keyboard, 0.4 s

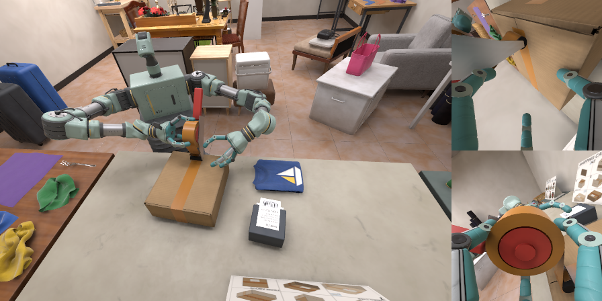R -176 529 625, 98 0 -22, -10 87 -48, 100, tips 0 -60 146, 52 25 147, -50 25 147. L -88 591 546, -84 45 -30, 43 89 14, 110, tips 0 62 147, 55 -32 147, -55 -32 147. Base. Camera 1561, -5 71 70, 100 7 0

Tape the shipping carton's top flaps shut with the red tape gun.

R> d2 f1 w12 k1 j1 x15 middle -1 -1 0 L> z12
